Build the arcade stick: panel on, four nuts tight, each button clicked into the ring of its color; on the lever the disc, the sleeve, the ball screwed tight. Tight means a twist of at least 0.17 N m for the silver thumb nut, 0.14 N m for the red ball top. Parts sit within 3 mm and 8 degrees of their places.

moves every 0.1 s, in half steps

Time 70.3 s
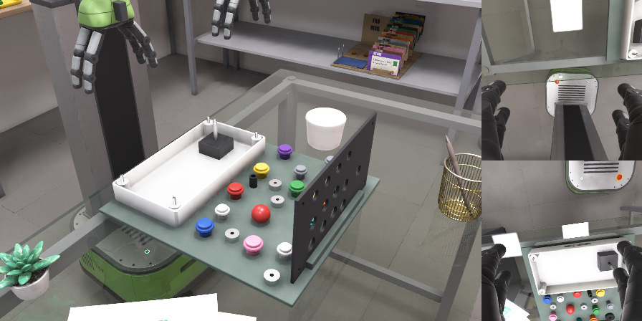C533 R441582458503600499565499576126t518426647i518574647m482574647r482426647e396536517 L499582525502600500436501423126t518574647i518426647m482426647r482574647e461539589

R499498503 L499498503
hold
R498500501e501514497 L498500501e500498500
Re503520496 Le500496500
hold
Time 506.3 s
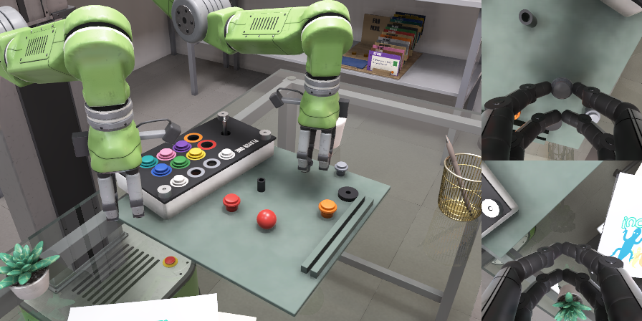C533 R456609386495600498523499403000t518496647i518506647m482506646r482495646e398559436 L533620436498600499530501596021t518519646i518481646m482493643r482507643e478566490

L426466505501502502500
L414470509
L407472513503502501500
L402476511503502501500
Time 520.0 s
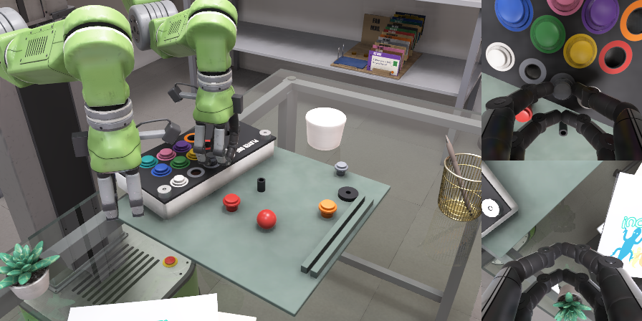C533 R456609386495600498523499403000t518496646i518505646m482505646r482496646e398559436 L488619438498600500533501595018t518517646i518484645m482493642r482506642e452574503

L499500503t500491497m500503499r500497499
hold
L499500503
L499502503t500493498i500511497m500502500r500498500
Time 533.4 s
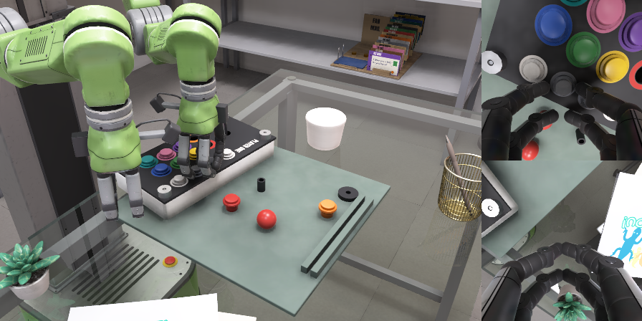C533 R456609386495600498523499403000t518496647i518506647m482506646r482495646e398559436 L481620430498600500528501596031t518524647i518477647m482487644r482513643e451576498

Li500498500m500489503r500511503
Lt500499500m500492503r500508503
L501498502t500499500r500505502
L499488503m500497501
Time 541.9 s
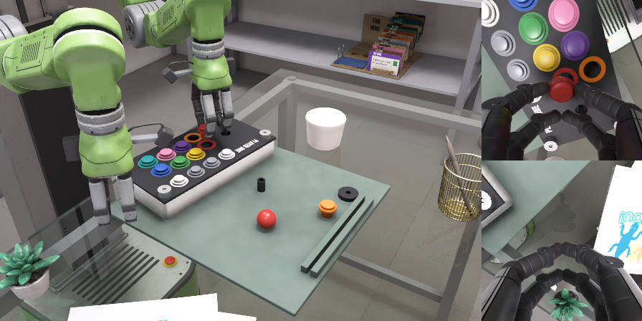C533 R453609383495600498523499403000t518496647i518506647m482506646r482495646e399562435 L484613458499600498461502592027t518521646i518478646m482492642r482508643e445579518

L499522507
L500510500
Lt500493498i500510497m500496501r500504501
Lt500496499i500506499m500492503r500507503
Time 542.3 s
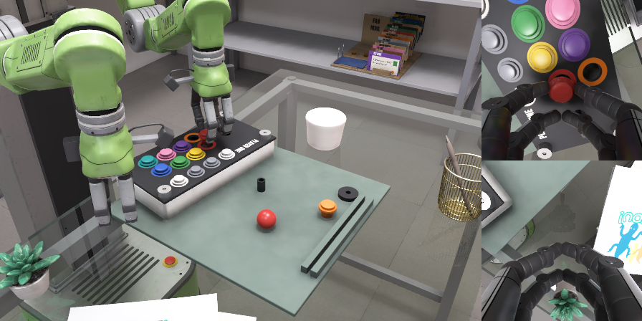C533 R454609383495600498523499403000t518496647i518506647m482506646r482495646e399562435 L484616459499600498459501591027t518521646i518478646m482492642r482509643e444581519

hold
L499500503
L501504502m500499500r500502500
L500508500
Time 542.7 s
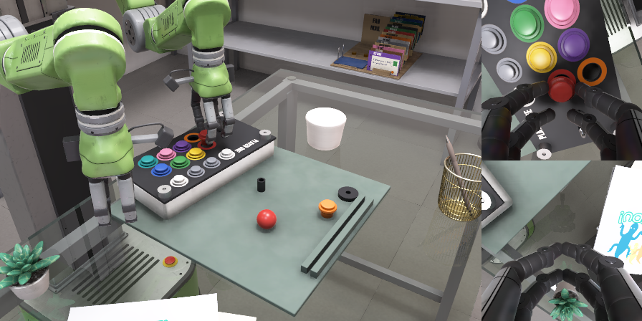C533 R454609383495600498523499403000t518496647i518506647m482506646r482495646e399562435 L484617459499600498459501591028t518522647i518477647m482485645r482515645e444581519

L500510500
L499510503e499502503
L499506503e499498503
Lt500495499i500506498r500499500
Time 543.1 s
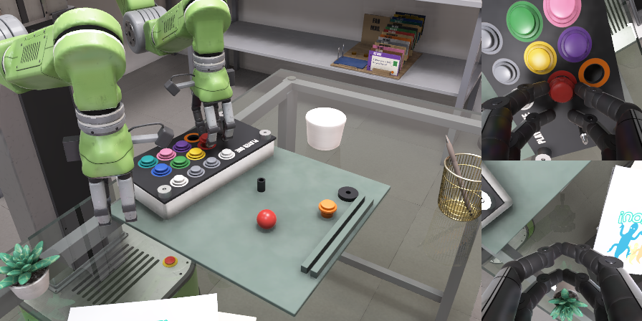C533 R454609383495600498523499403000t518496647i518506646m482506646r482496646e399562435 L484619459499600499459501591027t518521646i518478647m482485645r482515645e444582519

hold
hold
L498492501
L498486501
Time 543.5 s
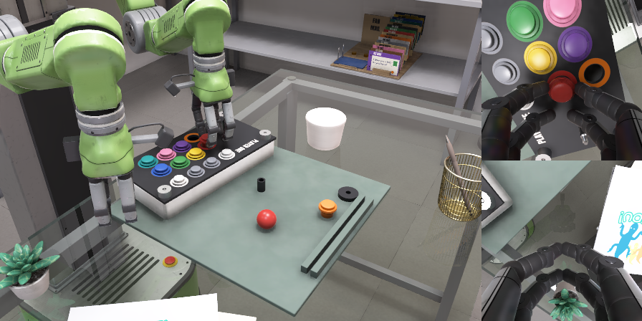C533 R454609383495600498523499403000t518496647i518506647m482506646r482495646e399562435 L484618459499600498459501591028t518522647i518478647m482485645r482514645e444582519

L499484503
L499484503
hold
L498496501
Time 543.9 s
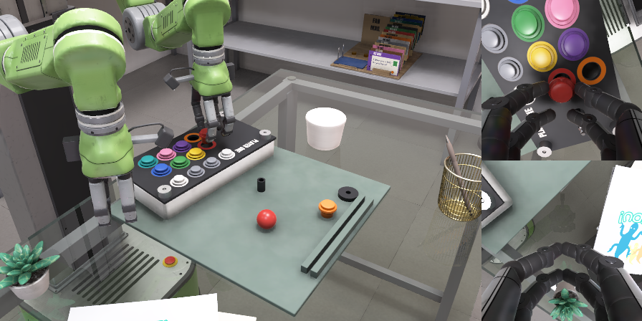C533 R454609383495600498523499403000t518496647i518506647m482506646r482495646e399562435 L484616459499600498459501591028t518521647i518478647m482485645r482514645e444580519

hold
hold
L499502503
L499508503
L500510500
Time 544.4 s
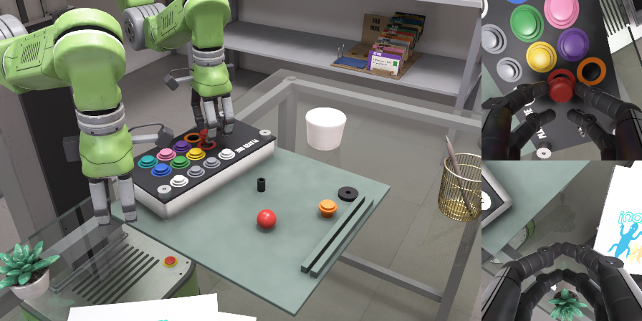C533 R454609383495600498523499403000t518496647i518506647m482506646r482495646e399562435 L484616459499600498459501591028t518521647i518478647m482485645r482514645e444580519

L500508500
L499510503
L499510503
hold
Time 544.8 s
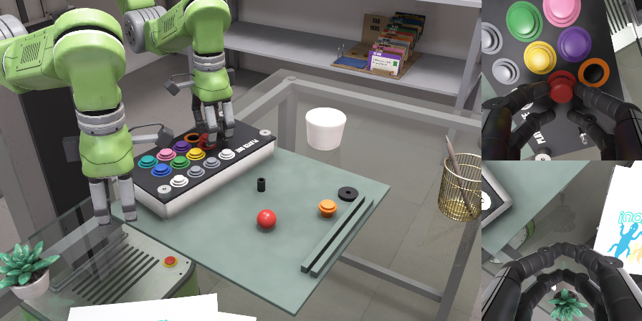C533 R454609383495600498523499403000t518496647i518505646m482506646r482496646e399562435 L484619459499600498459501591026t518521647i518479646m482485645r482514645e444582519

hold
L499500503
hold
L498498501
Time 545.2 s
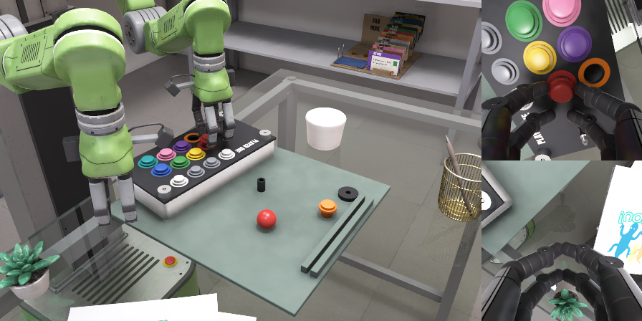C533 R454609383495600498523499403000t518496647i518506647m482506646r482495646e399562435 L484619459499600498459501591027t518521647i518478646m482485645r482514645e444582519

L498492501
L498486501
L498482501
L496482502
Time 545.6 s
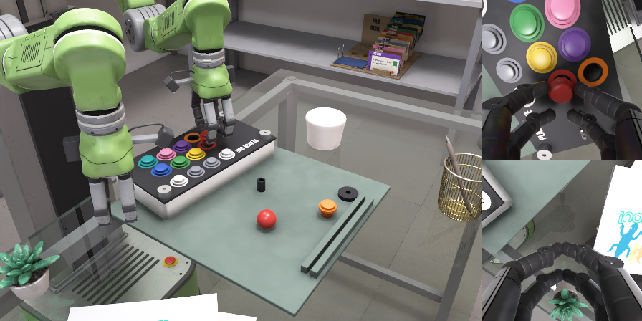C533 R454609383495600498523499403000t518496647i518506647m482506646r482495646e399562435 L484616459499600498459501591027t518521647i518478646m482485645r482514645e444580519

Re502502499 L496488502e498484501
hold
hold
L501500502
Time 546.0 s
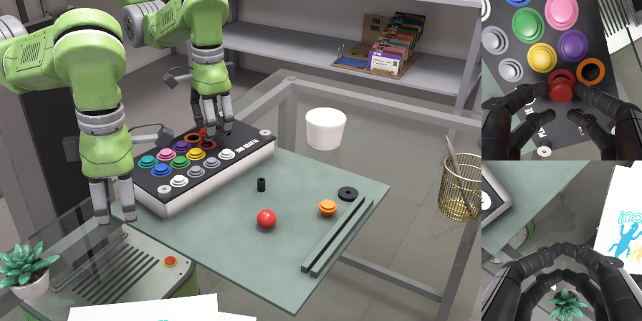C533 R454609383495600498523499403000t518496647i518506647m482506646r482495646e399562435 L483615459499600498459501591027t518521647i518478646m482485645r482514645e444578519

hold
L499504503
L499508503
L501506502
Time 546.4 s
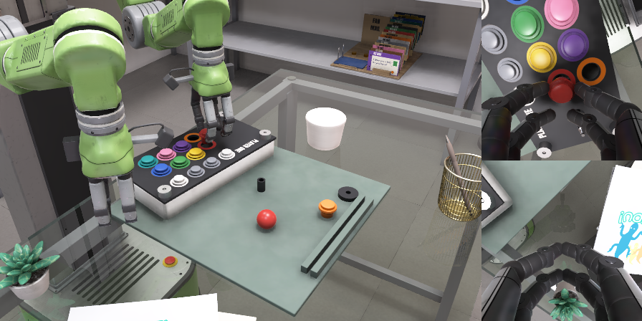C533 R454609383495600498523499403000t518496647i518506647m482506646r482495646e399562435 L484616459499600498459501591027t518521647i518478646m482485645r482514645e444579520

hold
hold
hold
L498504501
L498508501
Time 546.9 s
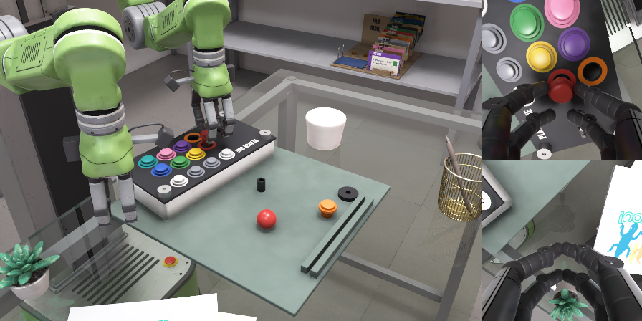C533 R454609383495600498523499403000t518496647i518506647m482506646r482495646e399562435 L484617459499600498459501591027t518521647i518478646m482485645r482514645e444580519

L498510501
L500510500
Lt500495498i500506499m500501500r500499500
Lt500493498i500506499m500502500
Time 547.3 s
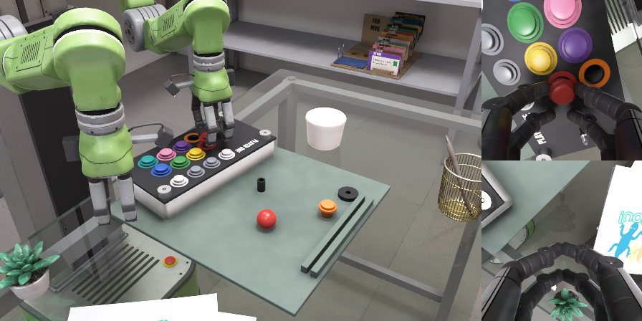C533 R453609383495600498523499403000t518496647i518506646m482506646r482496646e399562435 L484619459499600498459501591026t518521647i518479646m482485645r482514645e444581519

Li500508498m500503499r500497499
Lt500494498i500507498m500501500r500499500
L498498501
L498494501r500501500
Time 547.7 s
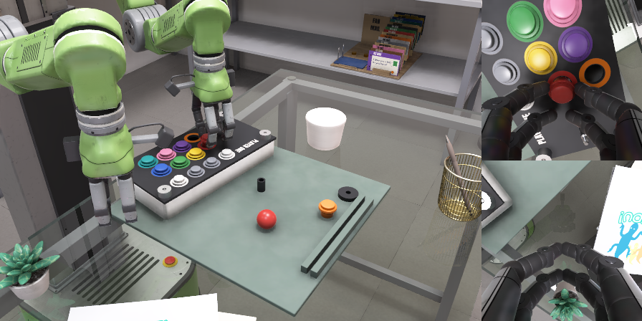C533 R454609383495600498523499403000t518496647i518506647m482506646r482495646e399562435 L484619459499600498459501591027t518521647i518478647m482487644r482513645e444581519

L499488503
L499484503
L498484501i500508498
L500488500
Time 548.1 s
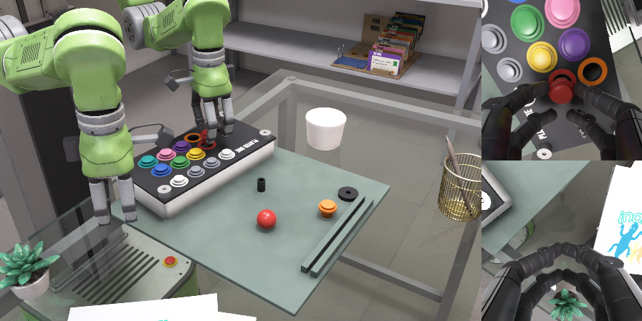C533 R454609383495600498523499403000t518496647i518506647m482506646r482495646e399562435 L484616459499600498459501591027t518521647i518478647m482487644r482513644e444579519

hold
hold
L498500501
L498498501
L500492500
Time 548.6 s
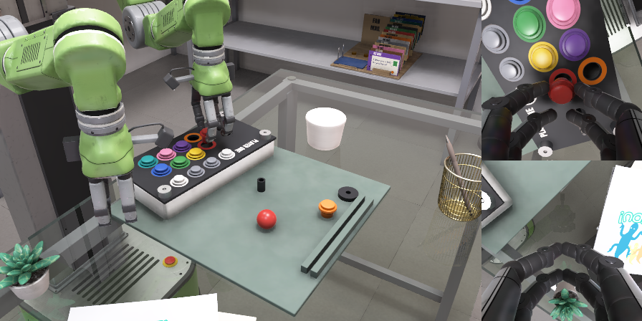C533 R454609383495600498523499403000t518496647i518506647m482506646r482495646e399562435 L484615459499600498459501591027t518521646i518478647m482487644r482513644e444579519

L501488497500502500500
Re502502499 L506486481500510500500e511480483
L512486459500520500500
L520488440500530500500
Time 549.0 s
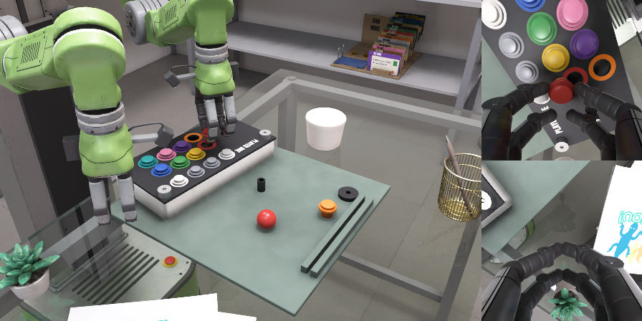C533 R453609383495600498523499403000t518496647i518506647m482506646r482495646e399562435 L486613452498600499469500595027t518521646i518478647m482487644r482513644e447575515

L524490426500538500500i500510498m500501500r500499500
L526496416497542499500t500493498i500511497m500502499r500497499
L525504410497544499500t500492498i500512496m500504499r500496499
L523512411497544499500t500491497i500513495m500504498r500496498
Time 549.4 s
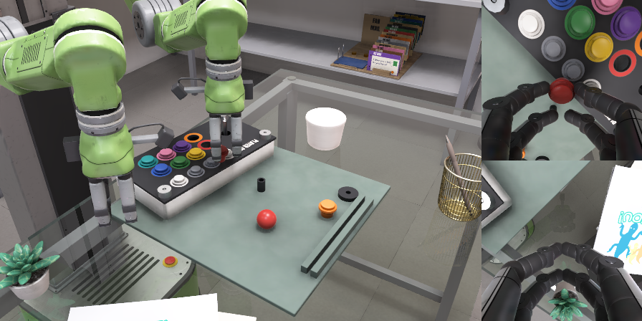C533 R454609383495600498523499403000t518496647i518506647m482506646r482495646e399563435 L492613433498600500500500600026t518521647i518479647m482489644r482511644e455571499

L521520416497542499500t500490497i500515495m500505498r500496498
L520538431497536499500t500489496r500496498
L516552449496528497500r500498499
L511554469495518498500r500499500
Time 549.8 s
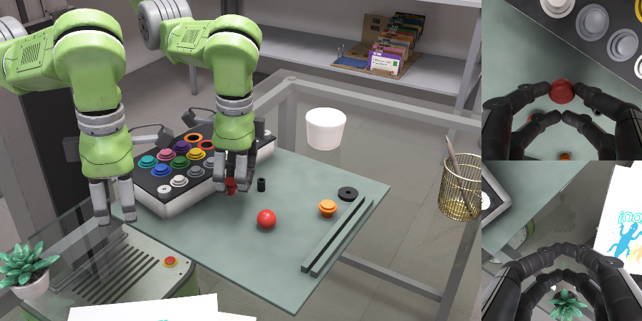C533 R454609383495600498523499403000t518496647i518506647m482506646r482495646e399563435 L497623419498600501525499597025t518521646i518479647m482493642r482508642e460568486

L506548486
L503534496497502499500
L498520501
Lt500491497i500513496m500499501r500501501
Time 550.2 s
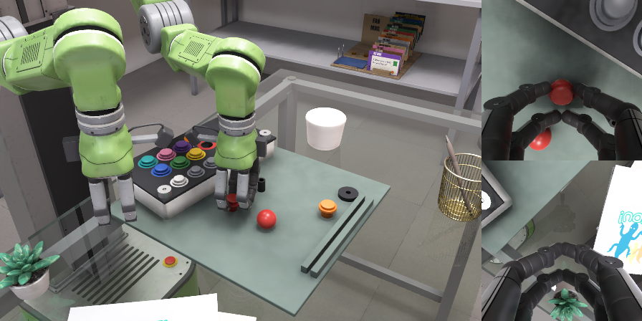C533 R453609383495600498523499403000t518496646i518505646m482505646r482496646e398563435 L497629418498600500527500596022t518519646i518481646m482493642r482508642e461570485

L499502503t500496499i500507498m500496501r500503501
Lt500499500i500501500m500498501r500502501
Lt500501500i500499500m500499500r500501500
Lt500502500i500498500r500501500
Lt500502500i500498500m500499500r500502500
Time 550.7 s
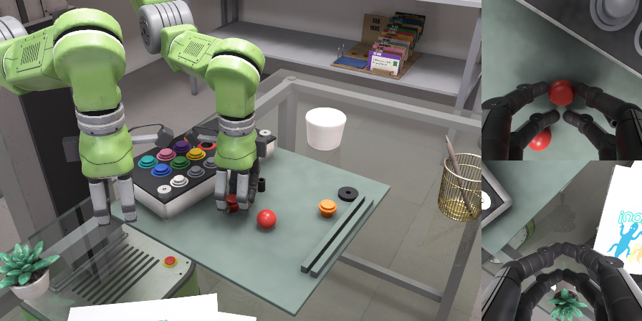C533 R453609383495600498523499403000t518496647i518506647m482506646r482495646e399563435 L497629418498600500527501596029t518522647i518477647m482491643r482510643e461570485

Lt500502500i500498500m500497500r500503500
Lt500505500i500495500m500491501r500509501
Lm500487502r500513502
Li500497500m500487503r500512503
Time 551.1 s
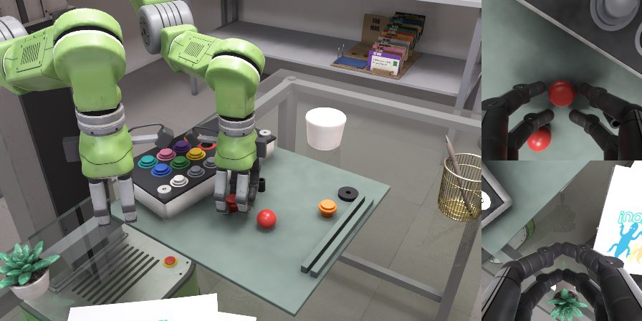C533 R454609383495600498523499403000t518496647i518506647m482506646r482495646e399563435 L497629418498600500527501596038t518527647i518473647m482481644r482520645e461570485

Lm500490502r500509502
hold
Lm500497501r500503501
hold
hold
